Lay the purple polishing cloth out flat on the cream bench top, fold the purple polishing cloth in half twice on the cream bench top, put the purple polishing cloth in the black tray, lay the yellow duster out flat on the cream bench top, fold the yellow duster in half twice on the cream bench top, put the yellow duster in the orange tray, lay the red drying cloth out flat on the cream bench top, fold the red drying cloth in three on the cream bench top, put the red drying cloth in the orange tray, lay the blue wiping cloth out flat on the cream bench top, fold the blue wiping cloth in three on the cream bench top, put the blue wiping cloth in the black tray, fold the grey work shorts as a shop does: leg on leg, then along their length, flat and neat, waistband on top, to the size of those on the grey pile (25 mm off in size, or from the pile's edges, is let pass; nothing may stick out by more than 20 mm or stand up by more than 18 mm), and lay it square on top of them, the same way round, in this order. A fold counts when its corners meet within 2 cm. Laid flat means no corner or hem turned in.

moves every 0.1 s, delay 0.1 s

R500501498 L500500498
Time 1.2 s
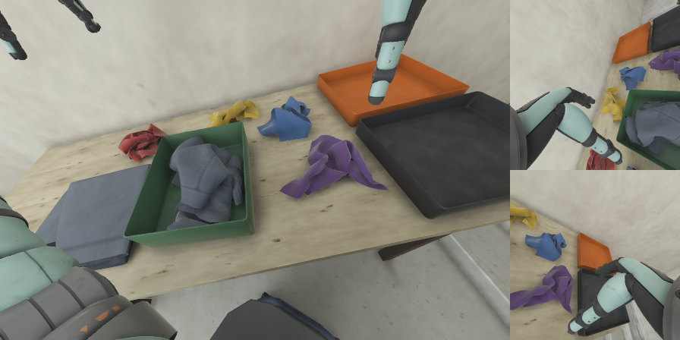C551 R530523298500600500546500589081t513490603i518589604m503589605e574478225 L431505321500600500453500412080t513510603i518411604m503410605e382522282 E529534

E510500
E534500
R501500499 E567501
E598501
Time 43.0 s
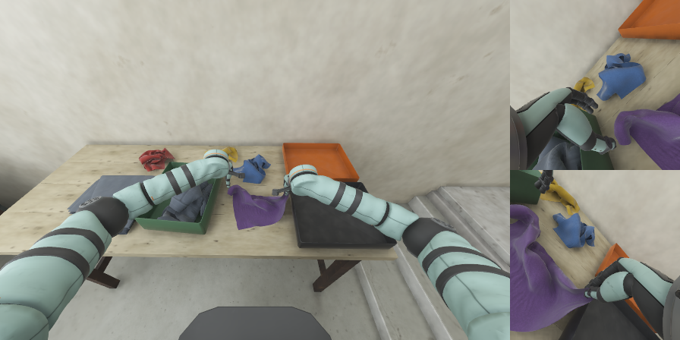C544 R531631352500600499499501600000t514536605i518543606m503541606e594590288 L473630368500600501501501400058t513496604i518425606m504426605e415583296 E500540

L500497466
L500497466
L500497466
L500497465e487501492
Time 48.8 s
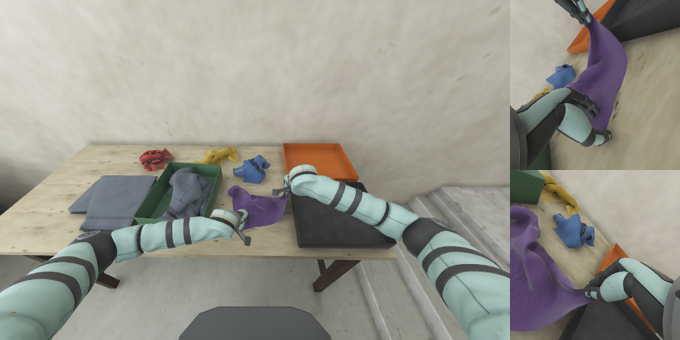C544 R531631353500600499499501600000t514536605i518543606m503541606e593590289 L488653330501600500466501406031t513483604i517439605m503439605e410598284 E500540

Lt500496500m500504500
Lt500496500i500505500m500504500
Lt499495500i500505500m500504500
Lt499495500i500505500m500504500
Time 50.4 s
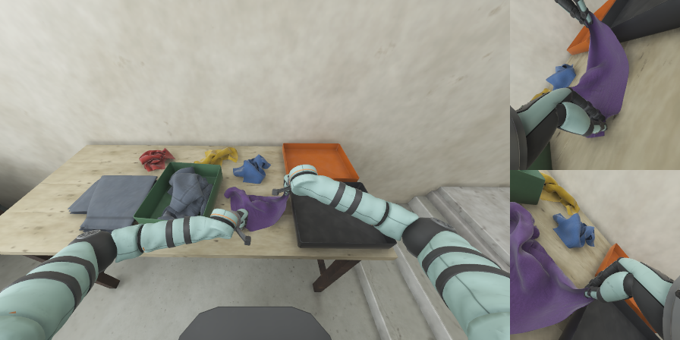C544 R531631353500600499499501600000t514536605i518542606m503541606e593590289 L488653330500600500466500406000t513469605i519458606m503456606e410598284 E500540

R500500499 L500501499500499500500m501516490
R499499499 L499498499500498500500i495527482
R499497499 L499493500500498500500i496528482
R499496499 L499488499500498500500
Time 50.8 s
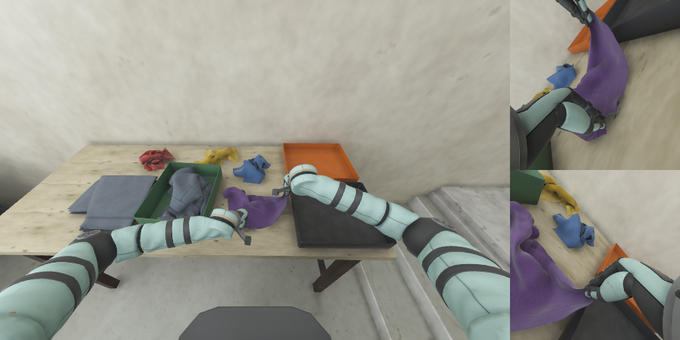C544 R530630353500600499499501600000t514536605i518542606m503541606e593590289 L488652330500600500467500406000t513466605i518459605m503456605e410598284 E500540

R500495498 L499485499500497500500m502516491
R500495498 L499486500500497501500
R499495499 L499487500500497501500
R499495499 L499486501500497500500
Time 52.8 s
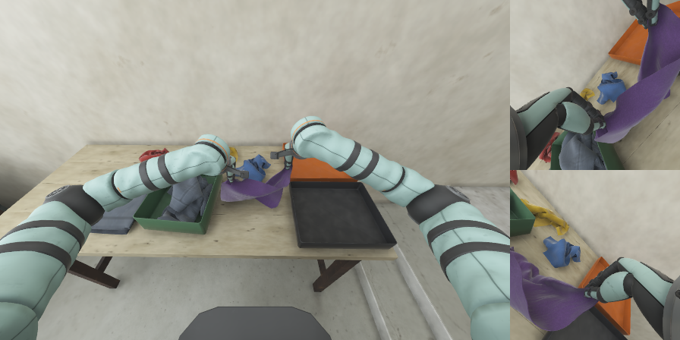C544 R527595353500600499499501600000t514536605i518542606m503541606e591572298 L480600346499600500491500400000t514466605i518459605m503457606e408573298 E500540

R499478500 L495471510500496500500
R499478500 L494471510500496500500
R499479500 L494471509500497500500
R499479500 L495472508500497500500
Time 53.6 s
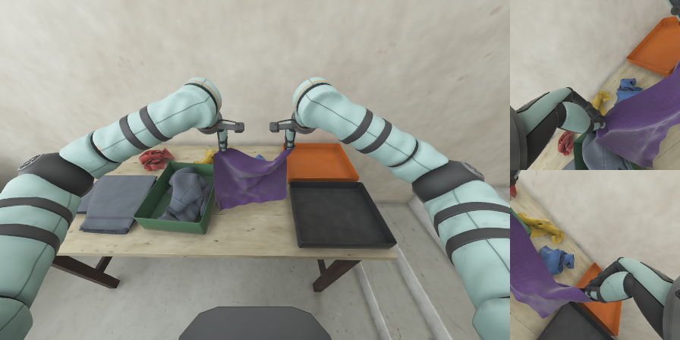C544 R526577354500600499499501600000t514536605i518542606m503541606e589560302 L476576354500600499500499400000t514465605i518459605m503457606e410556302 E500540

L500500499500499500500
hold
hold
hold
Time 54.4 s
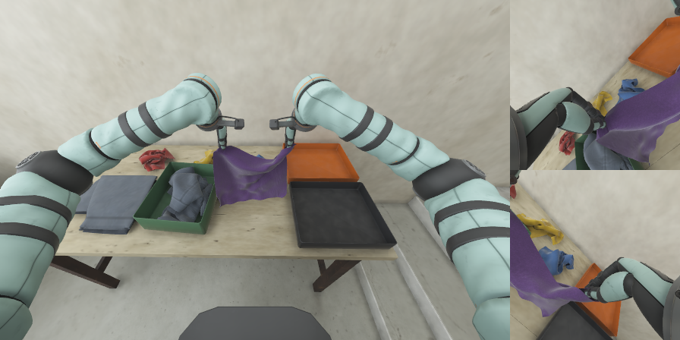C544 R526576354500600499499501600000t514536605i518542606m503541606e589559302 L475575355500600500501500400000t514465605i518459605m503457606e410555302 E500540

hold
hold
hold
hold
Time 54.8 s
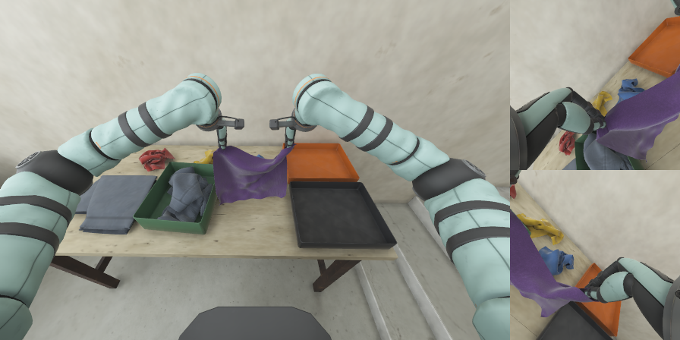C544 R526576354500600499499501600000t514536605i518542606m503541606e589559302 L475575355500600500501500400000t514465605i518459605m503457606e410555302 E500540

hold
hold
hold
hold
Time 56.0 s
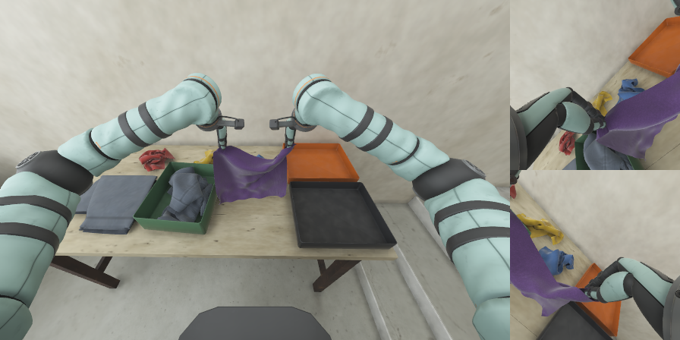C544 R526576354500600499499501600000t514536605i518542606m503541606e589559302 L475575355500600500501500400000t514465605i518459605m503457606e410555302 E500540

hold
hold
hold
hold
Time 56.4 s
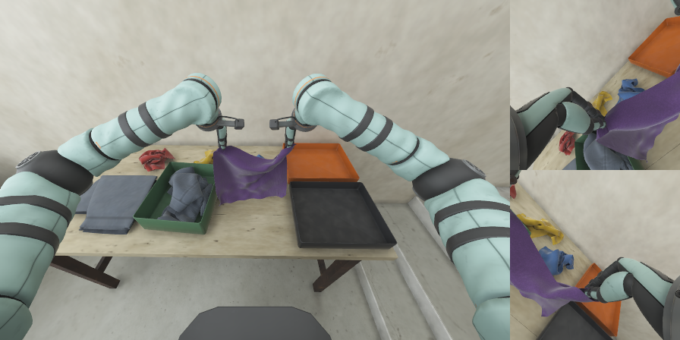C544 R526576354500600499499501600000t514536605i518542606m503541606e589559302 L475575355500600500501500400000t514465605i518459605m503457606e410555302 E500540

R500501504 L499501504
R500502511 L499502511
R501502518 L499503519
R501502523 L498503524
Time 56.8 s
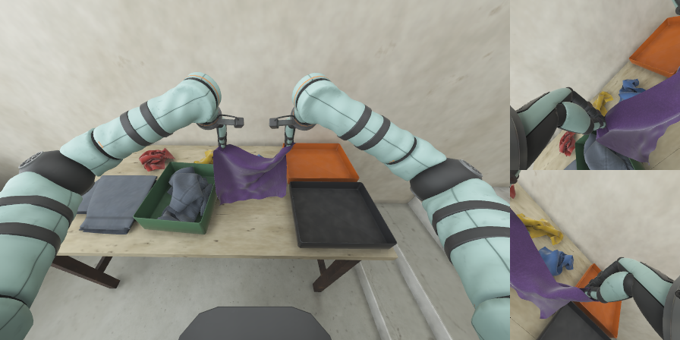C544 R526576357500600499499501600000t514536605i518542606m503541606e588560303 L475576357500600500501500400000t514465605i518459605m503457606e411556303 E500540

R500502524 L498503525
R500503524501499500500 L497503525501501500500
R500503525 L496502525
R500502525 L496502525
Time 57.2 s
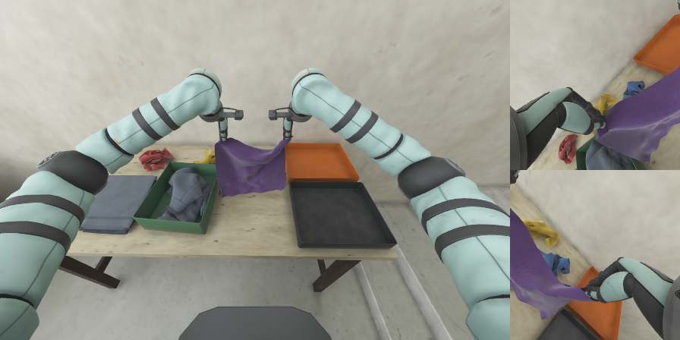C544 R526577368500600499499501600000t514536605i518542606m503541606e583560305 L474577368499600499500499400000t514465605i518459605m503457606e416557304 E500540

R501502525 L497502525
R502503525 L497503524
R501505521 L498505521
R501509515 L498507515
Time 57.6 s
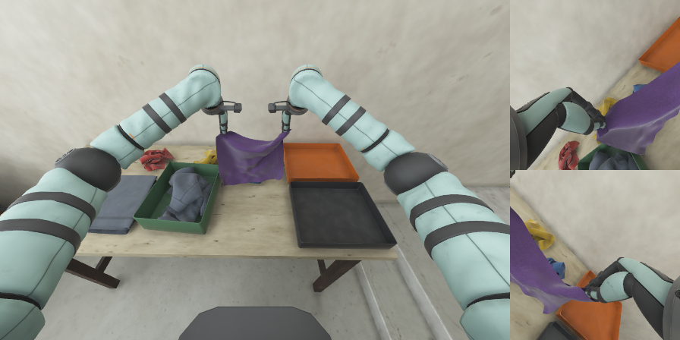C544 R526578380500600499498501600000t514536605i518542606m503541606e576559307 L473578380499600499500499400000t514465605i518459605m503457606e422556306 E500540

R500513506 L499512506
R500516499 L500516499
R500518496 L500517497
R500517496 L500518496
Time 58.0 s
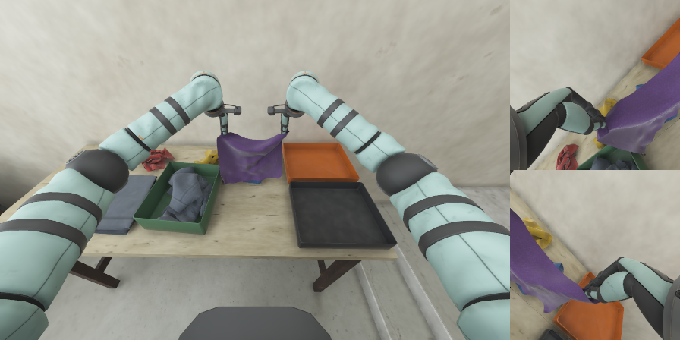C544 R526583384500600499498501600000t514536605i518542606m503541606e574561307 L472583384499600500500500400000t514465605i518459605m503457606e424558306 E500540

R500518491 L500519490
R500517485 L500518484
R500517481 L499517480
R500517479 L499516478
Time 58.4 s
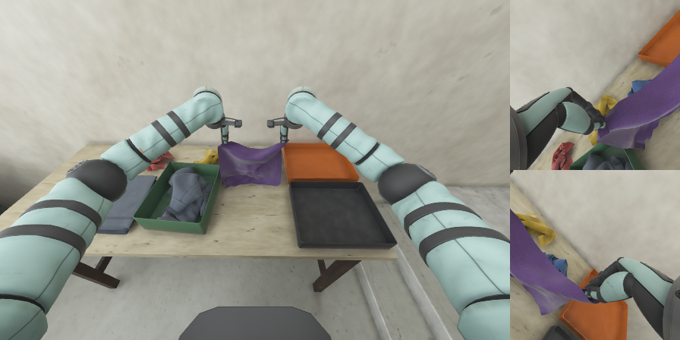C544 R526591380500600500498500600000t514536605i518542606m503541606e577566305 L472591380499600500500500400000t514465605i518459605m503457606e421564304 E500540

R500517479 L500517479
R501518479 L501518480
R501519479 L501518478
R500518479 L501518477
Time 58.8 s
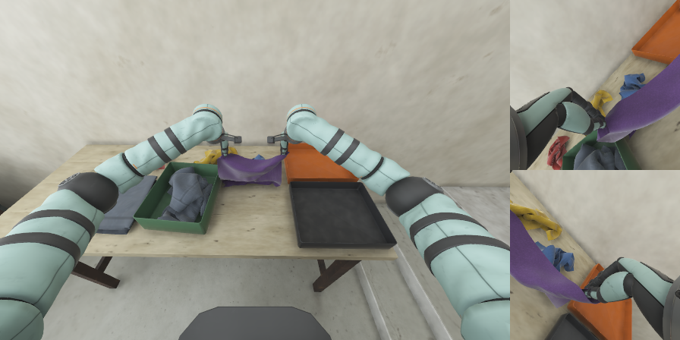C544 R526598371500600500499500600000t514536605i518542606m503541606e583573302 L472598372499600501500501400000t514465605i518459605m503457606e415570301 E500540

R500518478 L500517478
R500518478 L499517479
R500519479 L499518479
R500520480 L500519480
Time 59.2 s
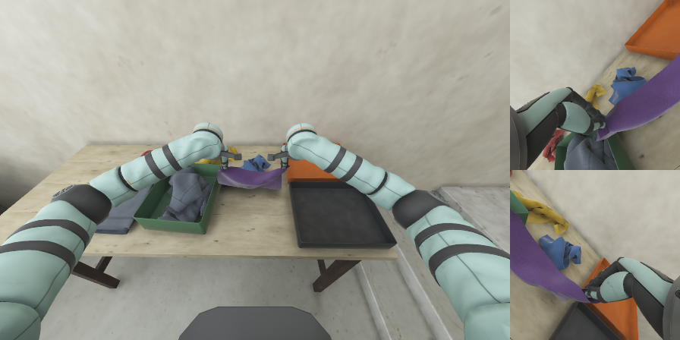C544 R526606362500600500498500600000t514536605i518542606m503541606e587579298 L472606362499600501500501400000t514465605i518459605m503457606e410575298 E500540

R500519480 L500520481
R500518480 L500520480
R500518481 L501519480
R501519481 L501519481
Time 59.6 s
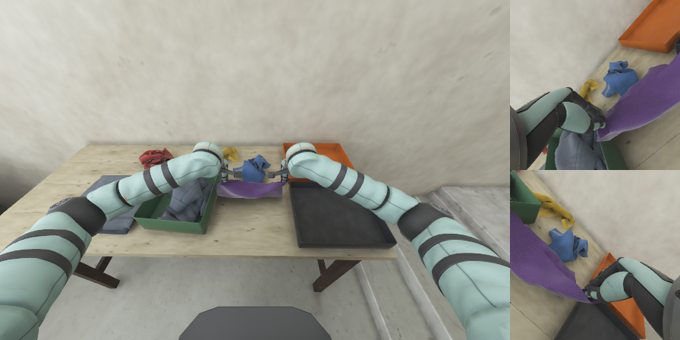C544 R526615353500600500498500600000t514536605i518542606m503541606e591584293 L472614353500600500500500400000t514465605i518459605m503457606e407580294 E500540

R501519480 L500519481
R501519480 L499519481
R500519480 L499520481
R500519480 L500520480
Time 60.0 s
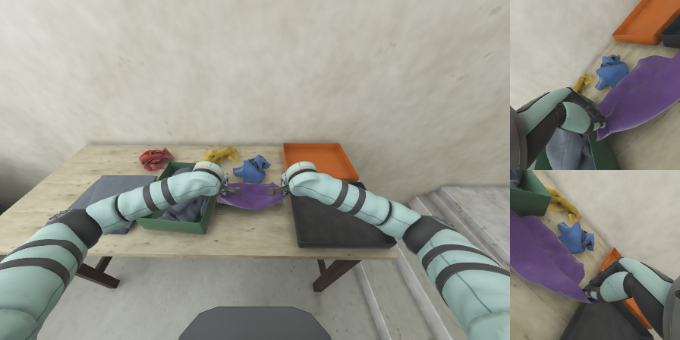C544 R527623345500600500498500600000t514536605i518542606m503541606e594590289 L472622345499600500500500400000t514465605i518459605m503457606e404586290 E500540

R500520480 L500520479
R500520480 L500519480
R500519481 L500518481
R500518482 L500518482
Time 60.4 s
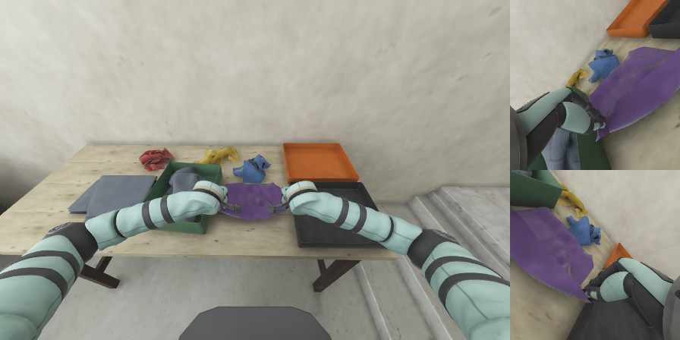C544 R527631337500600500499500600000t514536605i518542606m503541606e596595283 L472631337499600500500500400000t514465605i518459605m503457606e403591285 E500540

R500516483 L499518483
R500515484 L500517484
R500516484 L500517484
R501516484 L500517484
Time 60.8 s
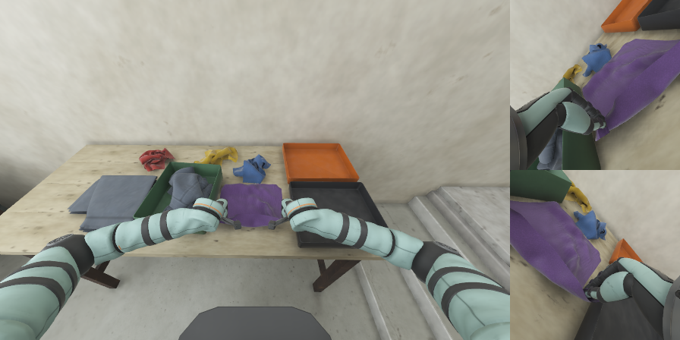C544 R527638329500600500498500600000t514536605i518542606m503541606e597599278 L472638330499600500500500400000t514465605i518459605m503457606e401596280 E500540

R501516484e503505492 L500516483
R500516485 L500515484
R500514487 L500514486
R500512488 L501512487
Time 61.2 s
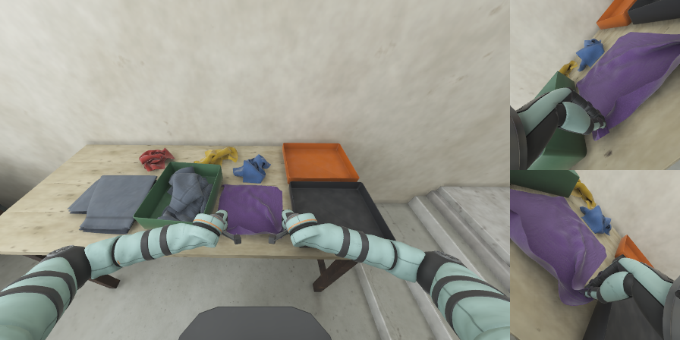C544 R527645323500600500498500600000t514536605i518542606m503541606e598602274 L472645323499600500500500400000t514465605i518459605m503457606e401600275 E500540

R500511488 L501510488
R500509489 L500509490
R500507491 L500508491e498501498
R500506494 L500506494
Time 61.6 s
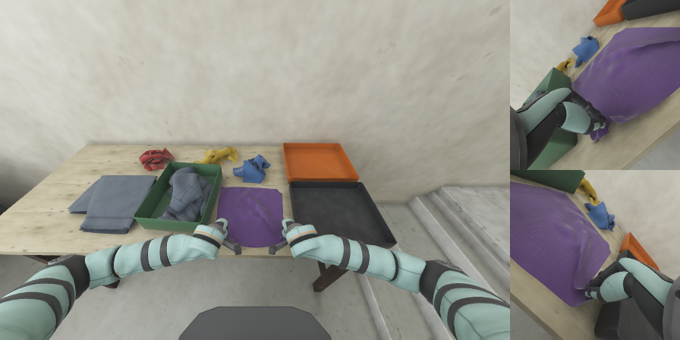C544 R527650318500600500498500600000t514536605i518542606m503541606e598605271 L472650318499600500500500400000t514465605i518459605m503457606e400603272 E500540

R500504496 L499503497
hold
hold
hold
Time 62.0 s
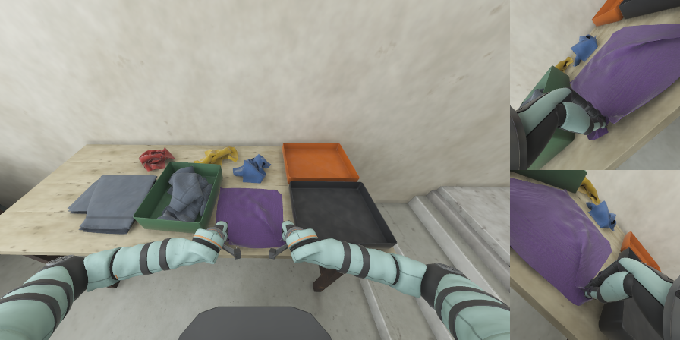C544 R527651316500600500498500600000t514536605i518542606m503541606e599605270 L472651316499600500500500400000t514465605i518459605m503457606e400602272 E500540

hold
hold
R500503500 L501503500
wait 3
R504502498
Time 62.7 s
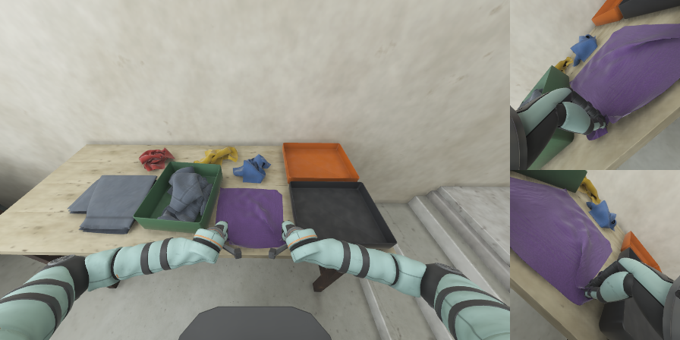C544 R527651316500600500498500600000t514536605i518542606m503541606e599605270 L472651316499600500500500400000t514465605i518459605m503457606e400602272 E500540

R507503497 L499502498500500499500
R508503498
R507503498500501500500 L500502498
hold
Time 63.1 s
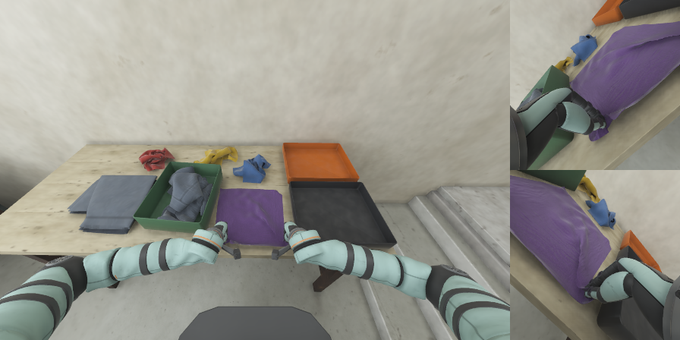C544 R529651316500600500498500600000t514536605i518542606m503541606e601605268 L472651316500600500500500400000t514465605i518459605m503457606e400602272 E500540

R501502499
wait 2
Rt505539472i496472482m501486490 Lt505461473i496527483m502514491
Rt503525485i498484491m501496495 Lt502474486i498513493m501504496
Rt500496499i500508500m500513500 Lt499502498i500491500m501487499
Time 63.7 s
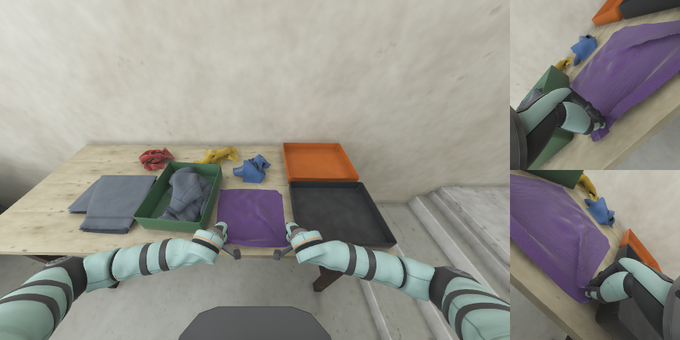C544 R530652315500600500499500600000t514536605i518543606m504541605e601604268 L472651316500600500500500400000t515465605i518459605m503457606e400602271 E500540

Rt499476500i500523500m500522500 Lt497522500i500477500m501478500
Rt499472500i500522499m499520500 Lt497526500i500476499
Rt499478500i500518499m500516500 Li499481499m500486500
Rt500491500i500507500m500508500 Lt500509500i499493500m500494500
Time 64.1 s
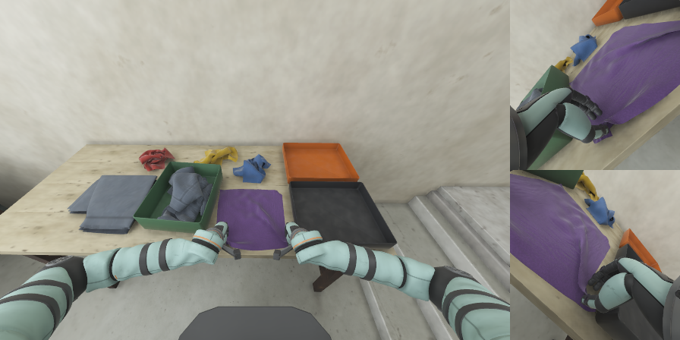C544 R530652315500600500499500600029t513519605i518561606m504560605e601604268 L472651316500600500500500400029t513481605i519439606m504438605e400602271 E500540

Rt500498500i500502500 Lt500502500
Rt500501500m500501500
Rt500501500
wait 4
R500499499 L500499499
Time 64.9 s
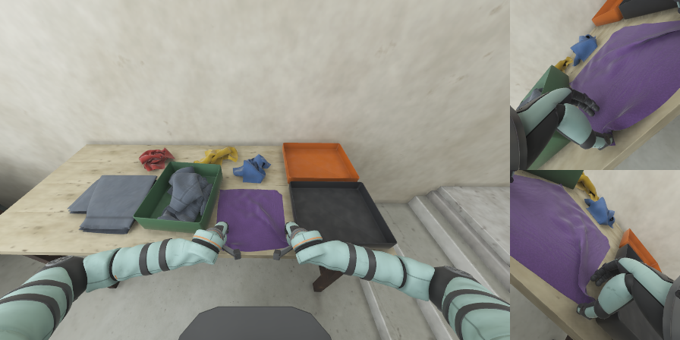C544 R530652315500600500499500600044t513511604i518567605m504568605e601604268 L472651316500600500500500400044t513489604i518432606m504432605e400602271 E500540

R500496499 L500496499
R500493500e501495505 L500493499
R500490500 L499491500
R501490500 L499490500
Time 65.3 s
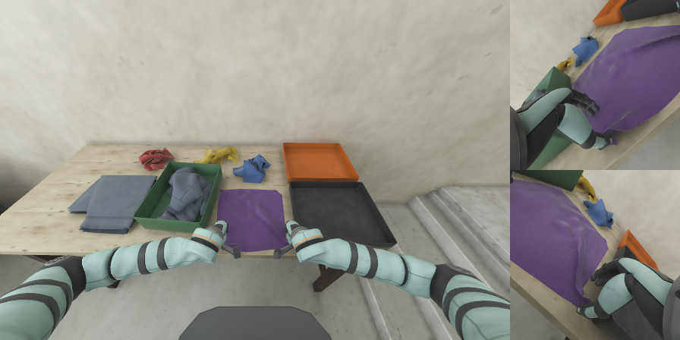C544 R530649316500600500499500600044t513511604i518567605m504568605e602604269 L472648316500600500500500400044t513489604i518432606m504432605e400602272 E500540

R501489500500499499500 L499489499
R501487501 L499485499501499501500
R500484503500500500500 L498481499
R500479506 L498478499500500500500
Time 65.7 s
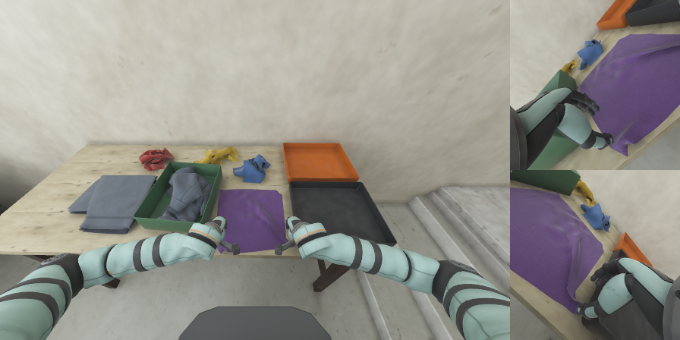C544 R531642316501600500498500600044t513511604i518567605m504568605e602602270 L472641316500600501501501400044t513489604i518432606m504432605e399601272 E500540

R501475509 L497474500e497490508
R502474509 L497471501
R503473509e501486513 L499471501
R502472510 L499470501
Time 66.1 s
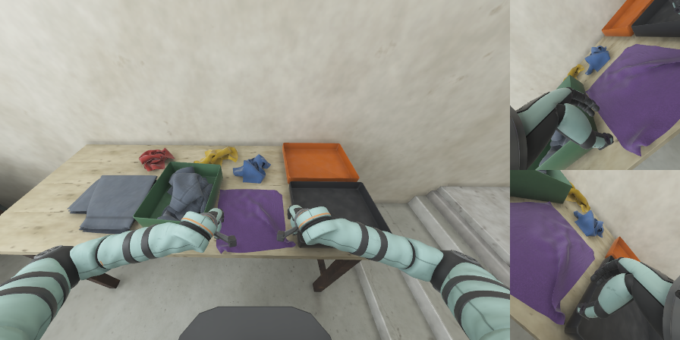C544 R531631320501600499499501600044t513511604i518567605m504568605e602599274 L471629316500600501501501400044t513489604i518432606m504432605e398597275 E500540

R502473510 L498470501
R501478508 L498476501
R500485505 L499484500
R500493502 L499492499
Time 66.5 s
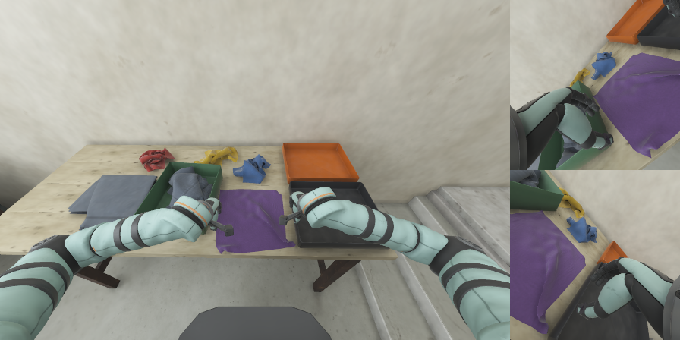C544 R532620324501600500499501600044t513511604i518567605m504568605e602593280 L470617317500600501501501400044t513489604i518432606m504432605e398593280 E500540

L499498499
hold
R500501499
R500501500t500501500
R498503506i500499500m500499500
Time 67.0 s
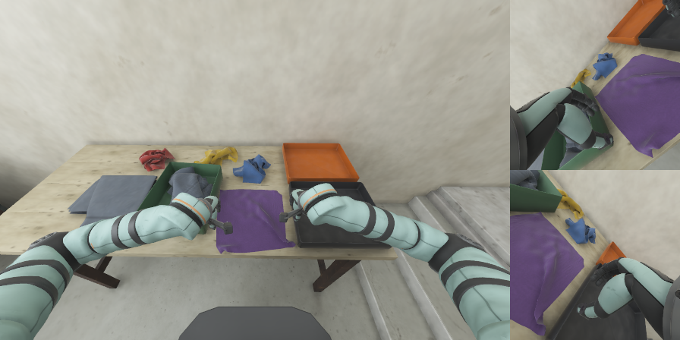C544 R532619325501600500499500600044t513511604i518567605m504568605e602592281 L470616317500600501501501400044t513489604i518432606m504432605e398592281 E500540

R496506513
R494510520
R492512525
R491512528
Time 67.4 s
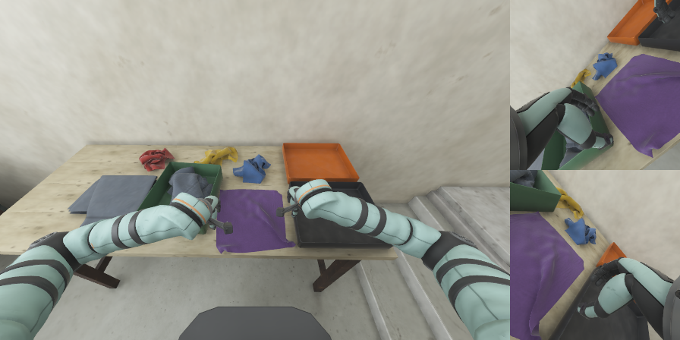C544 R530621331501600499499501600043t513512604i518567605m504567605e599593283 L470616317500600501501501400044t513489604i518432606m504432605e398592281 E500540

R492513528
R492513527
R493512527
R492512528501500501500
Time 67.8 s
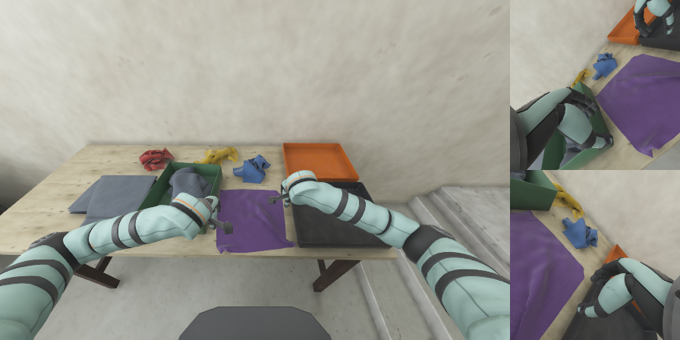C544 R527627343501600499499501600043t513512604i518567605m504567605e593593287 L470616317500600501501501400044t513489604i518432606m504432605e398592281 E500540

R492512528
R492512528
R492513527
R493516524
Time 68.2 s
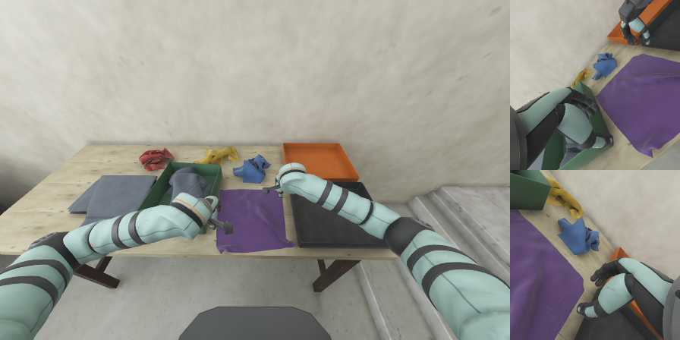C544 R523632356501600499499501600043t513512604i518567605m504567605e585593291 L470616317500600501501501400044t513489604i518432606m504432605e398592281 E500540

R495521521
R495523521
R496523520
R497518515
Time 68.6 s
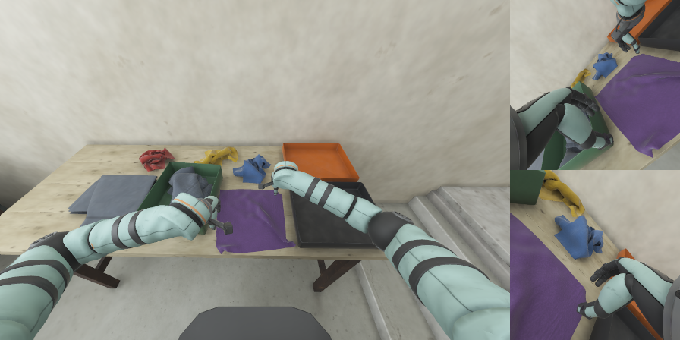C544 R520641367500600499499501600042t513512604i518567605m504567605e576592294 L470616317500600501501501400044t513489604i518432606m504432605e398592280 E500540

R497513510
R499508505
hold
R500500499
